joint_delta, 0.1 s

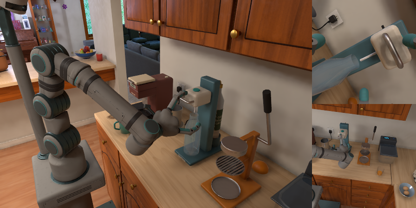R joints 57 -1 5 120 98 78 -65, 505 -227 1184, 95 31 0, 27 -82 50, 151, tips 0 -85 178, 73 43 179, -74 43 179. Camera -19 -846 1626, 47 76 -45, 85 -53 -1

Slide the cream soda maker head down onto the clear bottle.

R501512511501505504476500i501500500m500499500
